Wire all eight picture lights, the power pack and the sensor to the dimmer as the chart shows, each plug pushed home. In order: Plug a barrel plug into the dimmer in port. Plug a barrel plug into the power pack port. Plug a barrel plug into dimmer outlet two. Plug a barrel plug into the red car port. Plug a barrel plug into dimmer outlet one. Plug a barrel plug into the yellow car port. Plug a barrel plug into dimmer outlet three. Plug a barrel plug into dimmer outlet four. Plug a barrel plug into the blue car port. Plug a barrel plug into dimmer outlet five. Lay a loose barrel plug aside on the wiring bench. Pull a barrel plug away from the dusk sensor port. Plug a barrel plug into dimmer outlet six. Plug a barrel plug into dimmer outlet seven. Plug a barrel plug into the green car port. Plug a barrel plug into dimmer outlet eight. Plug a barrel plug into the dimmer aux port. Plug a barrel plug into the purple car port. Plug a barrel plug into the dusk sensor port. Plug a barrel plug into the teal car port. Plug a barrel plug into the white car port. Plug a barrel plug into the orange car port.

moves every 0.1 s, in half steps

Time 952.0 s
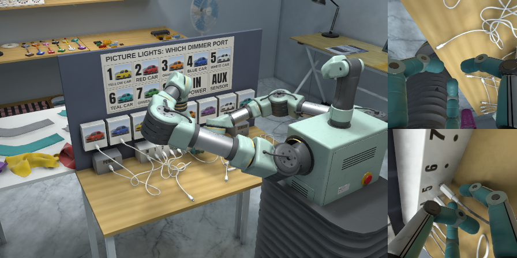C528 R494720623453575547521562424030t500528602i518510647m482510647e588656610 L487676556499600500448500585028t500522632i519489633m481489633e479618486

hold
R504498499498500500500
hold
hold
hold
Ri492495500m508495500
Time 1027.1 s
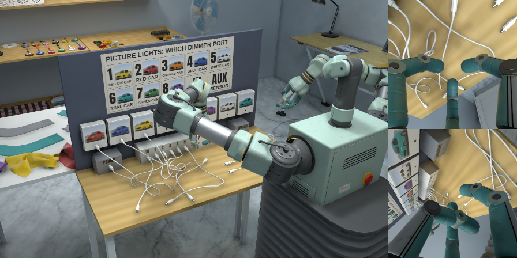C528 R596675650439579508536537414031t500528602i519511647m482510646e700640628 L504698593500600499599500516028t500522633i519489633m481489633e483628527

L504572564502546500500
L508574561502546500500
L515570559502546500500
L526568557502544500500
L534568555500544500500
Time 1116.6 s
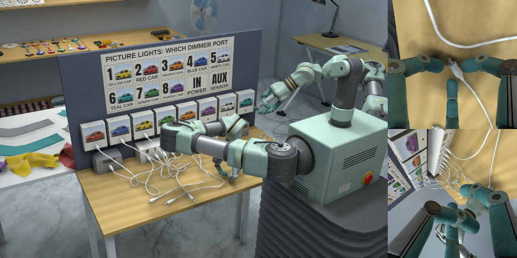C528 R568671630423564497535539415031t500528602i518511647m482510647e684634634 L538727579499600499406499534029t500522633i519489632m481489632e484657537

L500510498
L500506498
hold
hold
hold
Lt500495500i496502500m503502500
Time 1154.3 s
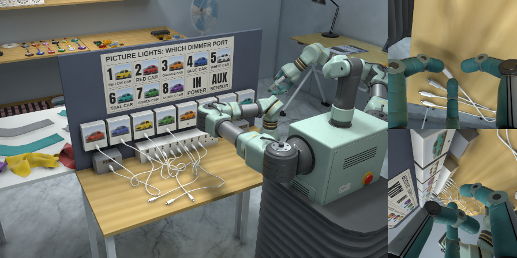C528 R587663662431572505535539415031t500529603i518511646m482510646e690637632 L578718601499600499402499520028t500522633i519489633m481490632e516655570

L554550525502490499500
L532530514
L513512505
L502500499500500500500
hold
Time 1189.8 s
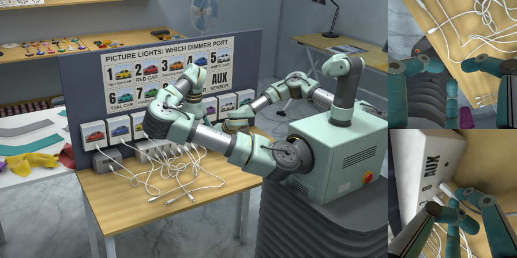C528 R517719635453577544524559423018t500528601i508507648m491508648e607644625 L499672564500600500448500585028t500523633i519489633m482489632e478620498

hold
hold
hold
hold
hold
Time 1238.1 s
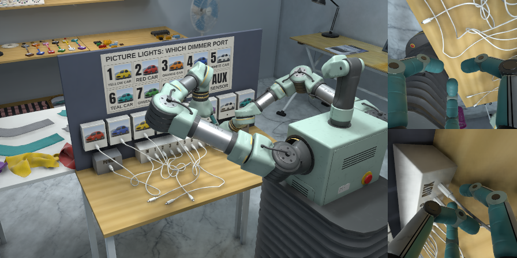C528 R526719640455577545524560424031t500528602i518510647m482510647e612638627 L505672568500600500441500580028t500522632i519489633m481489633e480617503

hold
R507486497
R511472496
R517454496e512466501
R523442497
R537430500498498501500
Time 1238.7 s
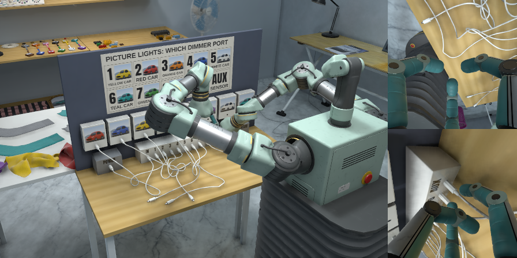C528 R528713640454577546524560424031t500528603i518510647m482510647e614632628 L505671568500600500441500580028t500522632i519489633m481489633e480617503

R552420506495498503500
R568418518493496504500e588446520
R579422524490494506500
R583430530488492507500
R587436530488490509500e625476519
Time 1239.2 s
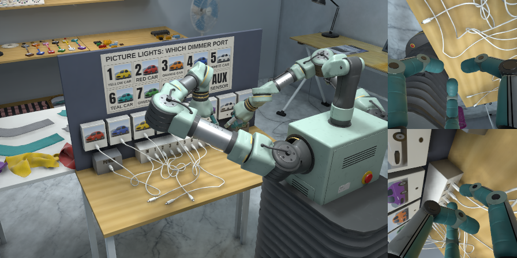C528 R542696644450577539525556421031t500528602i518510647m482510647e634621632 L506671568500600500441500580028t500522632i519489633m481489633e480617503

R587438532488490509500
R587438532485488511500
R585434532485488511500
R585432532485488511500
R583430530484488509500
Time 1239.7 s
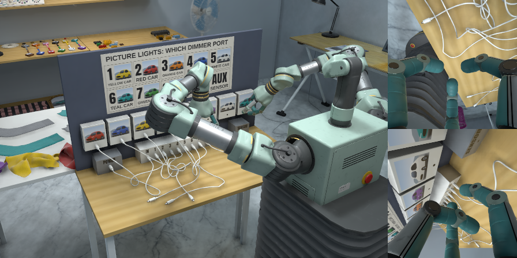C528 R561682651441576526528550418031t500528602i518510647m482510647e664618633 L506671568500600500441500580028t500522632i519489633m481489633e480617503

R582428529483488510500
R582428527483486510500
R580430527483484510500
R570438524484486509500
R555450519486488507500
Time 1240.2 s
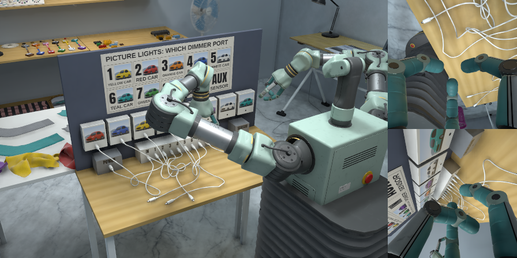C528 R578667657433574510533541415031t500528602i518510647m482510647e685622630 L506671568500600500441500580028t500522632i519489633m481489633e480617503

R535470510491492504500
hold
hold
hold
hold
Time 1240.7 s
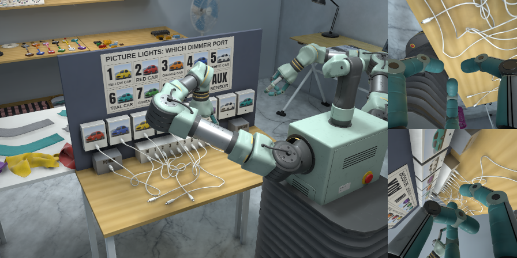C528 R583663659432573505535538414031t500528603i518510647m482510647e688624630 L506671568500600499441500580028t500522632i519489633m481489633e480617503

hold
hold
R499498496
hold
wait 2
L522502509500490500500
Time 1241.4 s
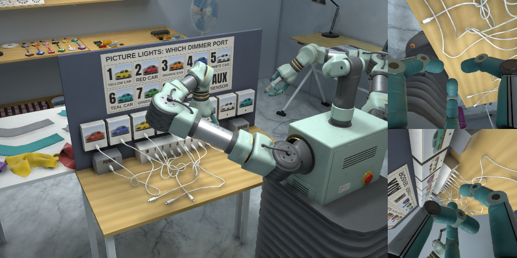C528 R582663659432573505535538414031t500528603i518510647m482510647e688623630 L506671568500600500441500580028t500522632i519489633m481489633e480617503

L546508521500480500500
L576518536500470500500
L591522544500462500500
L600528546500458500500
L600530546500458500500
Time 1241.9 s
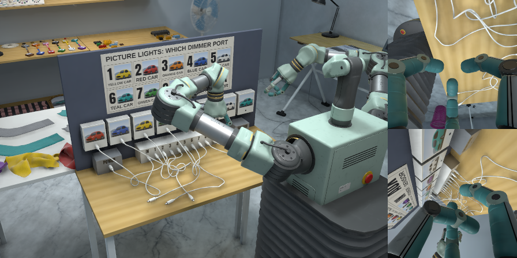C528 R582663659432573505535538414031t500528602i518510647m482510647e688623630 L521676576499600499424500565028t500522632i519489633m481489633e483618518

L599532541502458500500
L598534539502456500500
L594536536502456500500
L593540534500456498500
L591542531500456498500
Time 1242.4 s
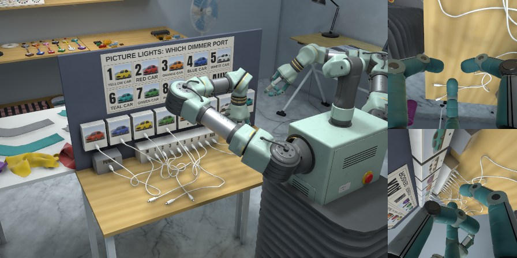C528 R582663659432573505535538414031t500528602i518510647m482510647e688623630 L543684586499600499407499536028t500522632i519489633m481489633e491622539

L588544529500456498500
L584546526502458500500e550532575
L581548523502458500500
L577550520502458500500
L576552518500456498500
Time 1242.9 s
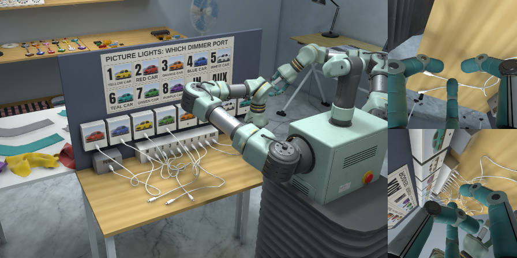C528 R583663659432573505535538414031t500528603i518510647m482510647e688623630 L562695592499600499400499503028t500522632i519489633m481489633e503630557

L576554520502456499500
L577558520502456500500
L579566520502458500500
L583572521500460500500
L583576523500462498500
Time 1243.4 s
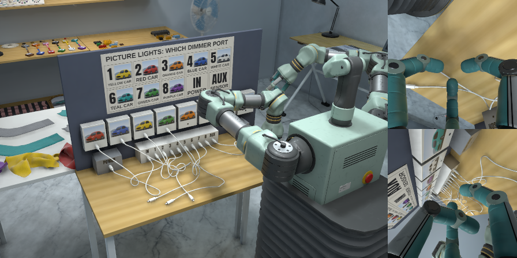C528 R583663659432573505535538414031t500528602i518510647m482510647e688623630 L580710598499600499405499470028t500522632i519489633m481489633e517642570

L579578524500466498500
L567570522502474500500
L552558516502482500500
L531534509502490500500
hold
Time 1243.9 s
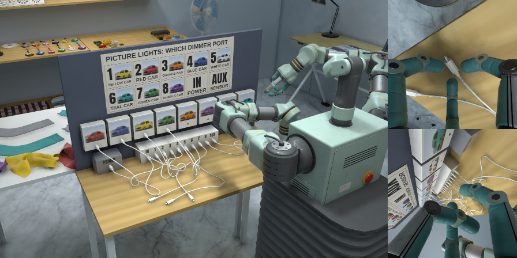C528 R583663659432573505535538414031t500528602i518510647m482510647e688623630 L594725603499600499412499452028t500522632i519489633m481489633e530655577

hold
hold
hold
hold
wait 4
L499498498
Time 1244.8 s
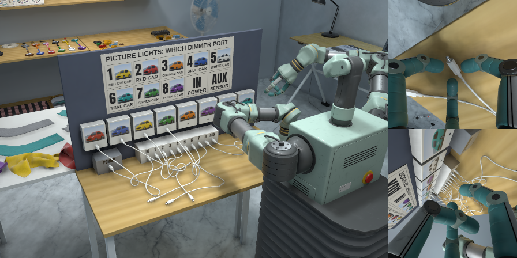C528 R583663659432573505535538414031t500528602i518510647m482510647e688623630 L595725603499600499412499452028t500522632i519489633m481489633e531655577

hold
hold
hold
L501504496
L503512495
L503516495
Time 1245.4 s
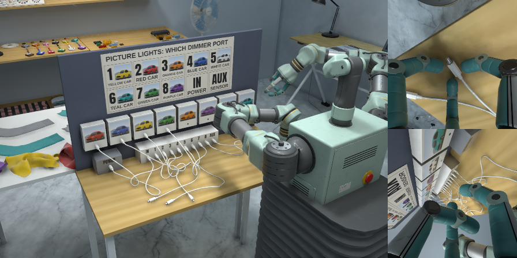C528 R583663659432573505535538414031t500528602i518510647m482510647e688623630 L595727603499600499412499452028t500522632i519489633m481489633e531656577

L503516497
L500510498
L499506498
L499502498
hold
Lm499500500
hold
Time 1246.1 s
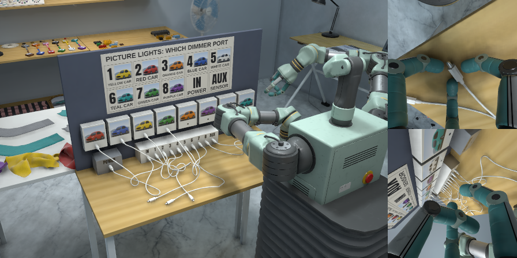C528 R583663659432573505535538414031t500528602i518510647m482510647e688623630 L595729603499600499412499452028t500522632i519489632m481489632e531658577

hold
Lt500496501i497502501m503502501
Li496502501
Lt500495500m504502500
Lt500496500i496502500m504503500
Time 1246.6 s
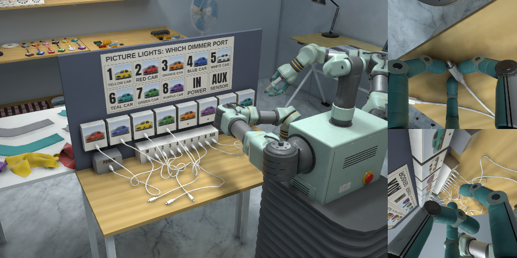C528 R583663659432573505535538414031t500528602i518510647m482510647e688623630 L595729603499600499412499452020t500518633i516491633m484491632e531658577

Lt500496500i496503500m504503500
Lt500501500i496503500m504502500
Lt500500499i499501499m501501499
Lt500498498i497502497m503502497
hold
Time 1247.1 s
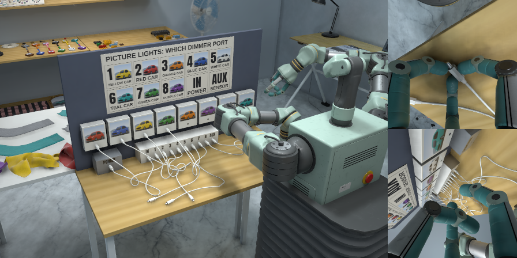C528 R583663659432573505535538414031t500528603i518510647m482510647e688623630 L595729603499600499412499452015t500517632i513492632m488493631e531658577

L499498498t500496498i497503498
L499490498m502502500
L500484498t500497499i498503499m501501500
L500476498t500498499i499502499m500501500
L500474498
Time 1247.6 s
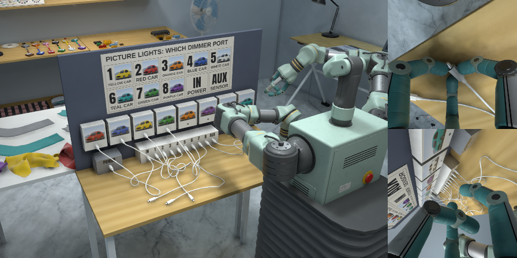C528 R583663659432573505535538414031t500528603i518510647m482510647e688623630 L595726603499600499412499452014t500516632i513492632m488493632e531657577

L499474498
L499476498i499503499
hold
hold
hold
hold
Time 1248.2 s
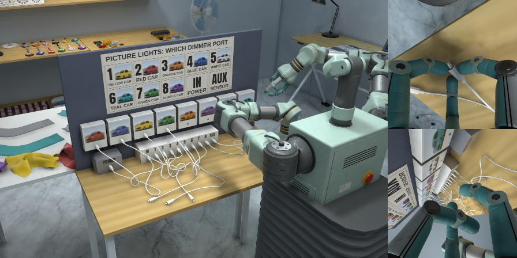C528 R583663659432573505535538414031t500528602i518510647m482510647e688623630 L595723603499600499412499452015t500517632i513492632m488493631e531654577

hold
L493480496500506500500
L487462495500512500500
L477442495500520500500
L471432493500526500500
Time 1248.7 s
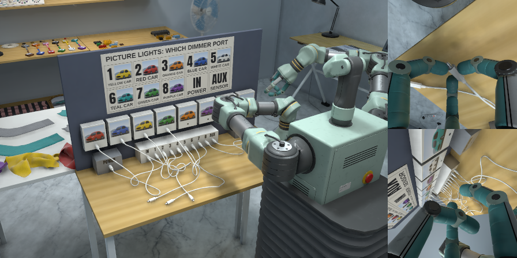C528 R583663659432573505535538414031t500528602i518510647m482510647e688623630 L593717602499600499409499459015t500517632i513493632m488493631e529650577

L466428494500532500500t500497498m499502500
L464428494500534500500
L463436491500536500500
L461442491500538500500
L457450490500538500500
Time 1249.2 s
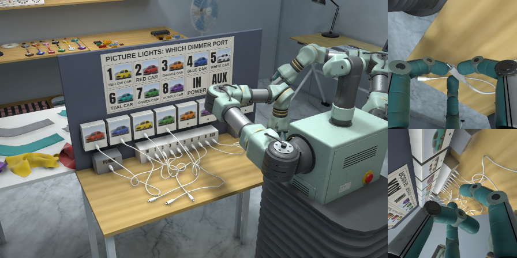C528 R583663659432573505535538414031t500528603i518510647m482510647e688623630 L584702601499600500401499486015t500516632i513493632m487493632e522638572

L457456492500538502500
L457460492499538504500
L457462492499538504500
L457462490499538506500
L457464490501538506500
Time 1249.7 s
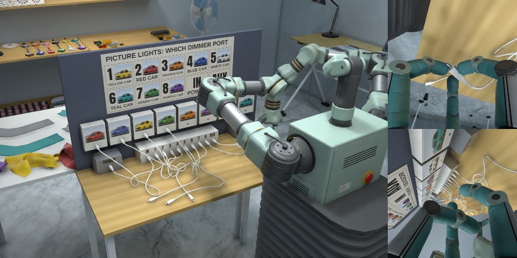C528 R583663659432573505535538414031t500528603i518510647m482510647e688623630 L574694600496600500401496516015t500516632i513493632m487493632e516628566

L459468491501538506500
L458470494503538507500
L460474495503538507500
L460476497503538507500
L464480498503538507500
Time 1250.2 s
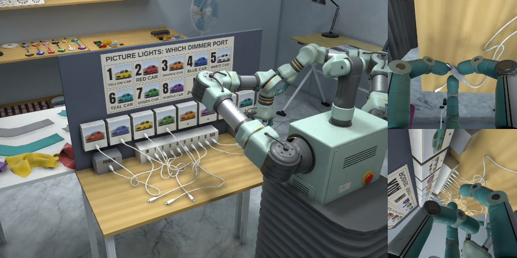C528 R583663659432573505535538414031t500528602i518510647m482510647e688623630 L565688599492600503411491545015t500516632i513493632m487493632e511621561

L463482500503536505500
L465486502503536505500
L464488504505538505500
L464490504505538505500
L464488506507538506500
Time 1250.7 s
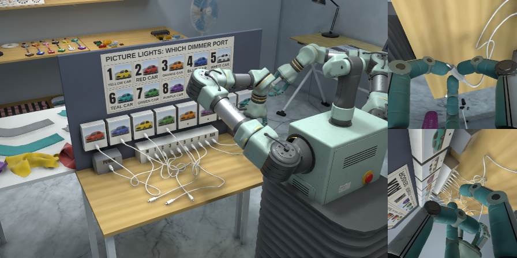C528 R583663659432573505535538414031t500528602i518510647m482510647e688623630 L557685600490599509428486568015t500516632i513493632m487493632e507617555

L463488508507536506500
L465490508509538506500
L465492508509536506500
R497496495500500502500 L467490511509538506500
R491498488 L466490513509536506500
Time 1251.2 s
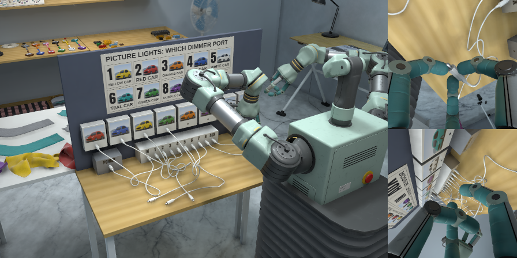C528 R582663659431572504535538414031t500528603i518510647m482510647e688623630 L549684603489598518452479585015t500516632i513493632m487493632e502615549

R484502480499498506500 L466492515509536504500
R475506467498496508500 L466494513511536505500
R470508460498496510500e490506506 L469494511512536503500
R465508457497498512500 L471494512514536503500
R465510457497498512500 L473494512514536503500
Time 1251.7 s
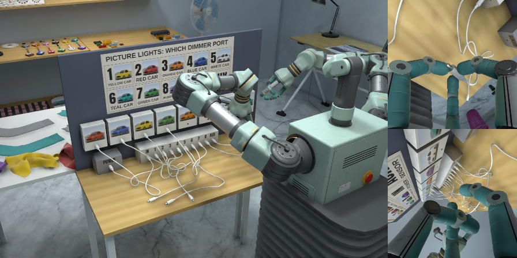C528 R576665651427568502534539414031t500528602i518510647m482510647e687624630 L542683607493595529478470593014t500516632i513493632m487493632e496616543

R463510455497498512500 L475496513514536503500
R463510455497496512500 L476498513514536501500
R463508455497496512500 L476498513515536499500
R465510455497496512500 L479498512515536499500
R465510455496498509500 L479498512516534500500
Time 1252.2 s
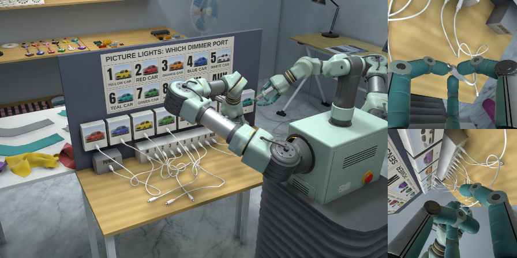C528 R568668642421561498533540414031t500528602i518510647m482510647e685626632 L537682611502592540505460591014t500516632i513493632m487493632e490621536

R465510455496498509500 L479500512517534498500
R465510455495498511500 L479500512519534496500
R467510455495498511500e473502508 L479500512520534494500
R467510457495498511500 L479500512520534494500
R465508455498498510500 L481502512518532494500
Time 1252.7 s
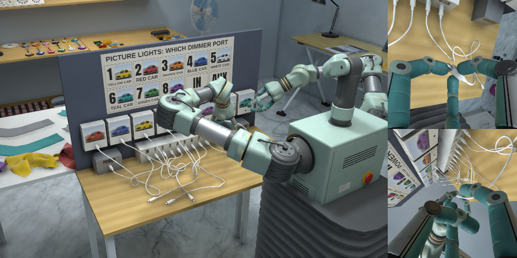C528 R560670633416555495531539413031t500528603i518510647m482510647e680627634 L533683615517585550527447580014t500516632i513493632m487493632e483629528

R465510455496498509500 L481502510518532492500
R465510455495498511500 L483502510519532490500
R467512455495498511500 L483504512519532490500
R467512455495498511500 L485504513519532490500
R470508460496498509500e468532513 L487504511517528490500
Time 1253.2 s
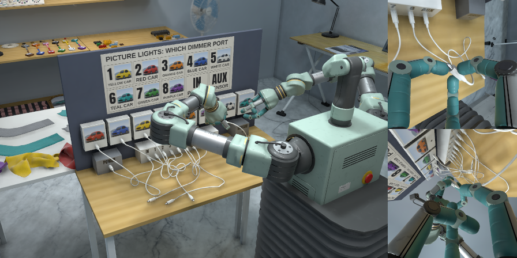C528 R552673623412548492529538412031t500528603i518510647m482510647e673630636 L529684618536575555541434563014t500516632i513493632m487493632e478639522

R477506468496498507500 L490502508514522491500
R487502478 L495500505510512494500t500498499m501501499
hold
hold
hold
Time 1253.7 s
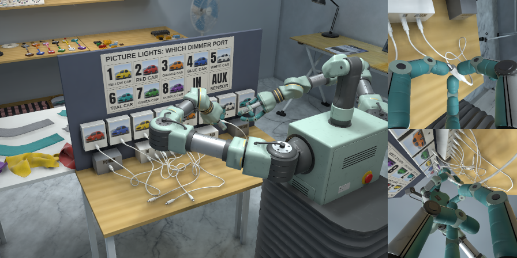C528 R550674620411545491529538412031t500528602i518510647m482510647e670634637 L528684619542571556543430556014t500516632i513493632m487493632e477644520

hold
R500498498
hold
L503500497
L505500497
hold
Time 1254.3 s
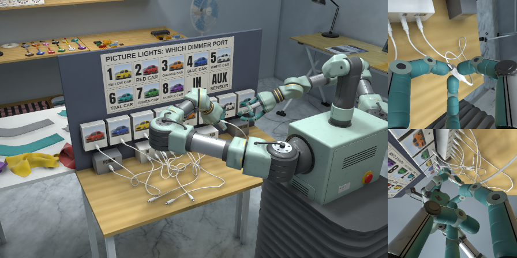C528 R549674620411545491529538412031t500528602i518510647m482510647e670634637 L529684619542571556543430556014t500516632i513493632m487493632e477644520

hold
hold
hold
R493504496501498502500
R483510494503496505500
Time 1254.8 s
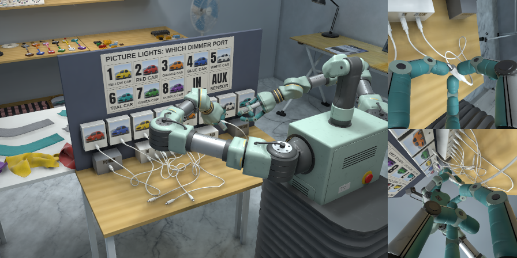C528 R549674620411545490529539412031t500528603i518510647m482510647e670634638 L529684619542571556543430556014t500516632i513493632m487493632e477644520

R471516493504494507500
R463520493506494508500
R458520494504494507500
R458520496503496505500
R457518498
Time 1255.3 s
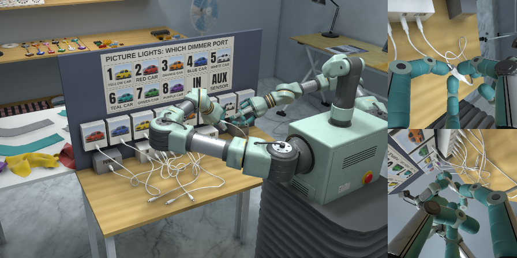C528 R540679619410541488531543415031t500528603i518510647m482510647e662642639 L529685619542571556543430557014t500516632i513493632m487493632e477644520

R457518498
R463514500
R469510499e463502500
R484504500 Li500501500m501502499e503496507
hold
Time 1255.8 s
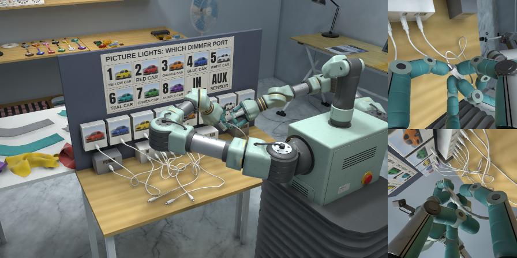C528 R532682619410541488531543415031t500528602i518510647m482510647e654644640 L528685619542571556543430557014t500516632i513493632m487493632e477645520

hold
hold
L502498499
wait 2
R499496496
R499494496
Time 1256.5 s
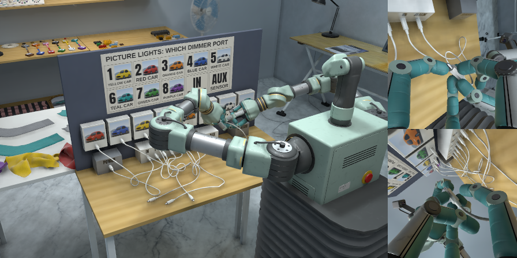C528 R532682619410541488531543415031t500528602i518510647m482510647e654644640 L529684619542571556543430557015t500516632i513493632m487493632e477644520

hold
R501496496
hold
hold
R501498494
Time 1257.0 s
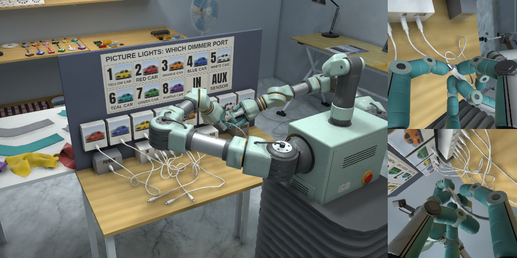C528 R532682619410541488531543415031t500528602i518510647m482510647e653644640 L529684619542571556543430556015t500516632i513493632m487493632e477643520

hold
hold
hold
hold
hold
R502496499
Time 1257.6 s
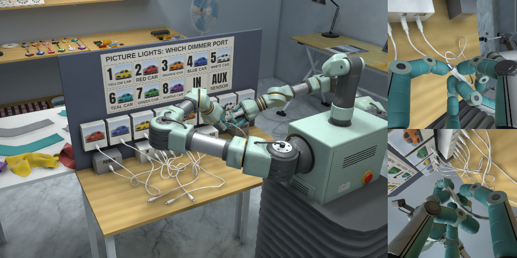C528 R532682619410541488531543415031t500528603i518510647m482510647e653644640 L529684619542571556543430556015t500516632i513493632m487493632e477643520

hold
hold
hold
hold
hold
Ri495497501m505498501
